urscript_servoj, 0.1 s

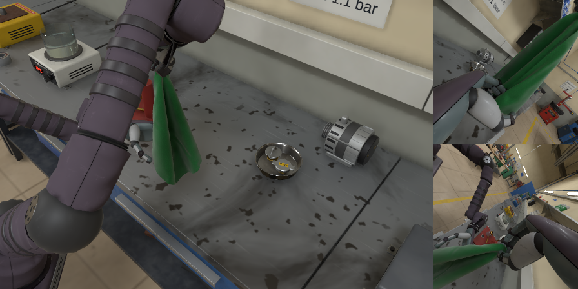R joints -33 -39 -31 82 -8 89 -75, 295 -525 435, 44 -9 -89, 52 84 17, 0, tips 16 37 140, 21 48 142, 4 43 141, -13 43 136, -28 45 121. L joints -37 69 21 85 -103 -46 127, 273 -482 190, -91 -38 -18, -39 92 0, 22, tips 15 -24 139, 21 -61 140, 4 -62 140, -12 -62 136, -28 -64 121. Torso joints 532. Camera -406 -609 856, 73 -4 -68, -5 -100 0
servoj([-0.5679, -0.6820, -0.5363, 1.4354, -0.1325, 1.5530, -1.3105]) # right
rq_move(255) # right
set_thumb([0.016, 0.037, 0.140]) # right
set_index([0.021, 0.048, 0.142]) # right
set_middle([0.004, 0.043, 0.141]) # right
set_ring([-0.013, 0.043, 0.136]) # right
set_little([-0.028, 0.045, 0.121]) # right
servoj([-0.6391, 1.2060, 0.3625, 1.4887, -1.7891, -0.7942, 2.2200]) # left
rq_move(205) # left
set_thumb([0.015, -0.024, 0.139]) # left
set_index([0.021, -0.061, 0.140]) # left
set_middle([0.004, -0.062, 0.140]) # left
set_ring([-0.012, -0.062, 0.136]) # left
set_little([-0.028, -0.064, 0.121]) # left
set_torso([0.532])

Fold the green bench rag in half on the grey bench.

set_thumb([0.016, 0.049, 0.136]) # right
set_index([0.020, 0.038, 0.138]) # right
set_middle([0.004, 0.040, 0.139]) # right
servoj([-0.6352, 1.2014, 0.3631, 1.4971, -1.7882, -0.7947, 2.2164]) # left
rq_move(217) # left
set_thumb([0.015, -0.027, 0.139]) # left
set_index([0.021, -0.057, 0.140]) # left
set_middle([0.004, -0.057, 0.140]) # left
set_ring([-0.012, -0.057, 0.136]) # left
set_little([-0.028, -0.060, 0.121]) # left
